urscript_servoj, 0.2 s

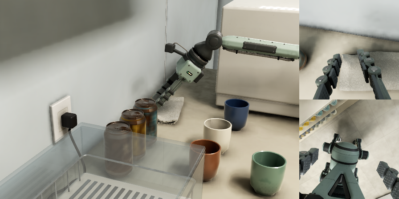R joints 142 16 -98 87 140 -100 71, 407 15 223, 0 0 -100, 0 -100 0, 116. L joints 108 -2 96 57 71 57 14, 705 621 73, 34 53 -78, 91 -41 12, 37. Torso joints 214. Camera -254 1060 491, 85 -36 -37, -39 -92 1
servoj([2.4869, 0.2877, -1.7123, 1.5127, 2.4408, -1.7520, 1.2422]) # right
rq_move(0) # right
servoj([1.8765, -0.0264, 1.6694, 0.9864, 1.2342, 0.9871, 0.2408]) # left
rq_move(174) # left
set_torso([0.214])

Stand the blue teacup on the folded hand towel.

servoj([2.4859, 0.2865, -1.7128, 1.5119, 2.4401, -1.7513, 1.2419]) # right
servoj([1.9944, -0.0554, 1.7291, 1.0861, 1.2386, 1.0237, 0.0045]) # left
rq_move(149) # left
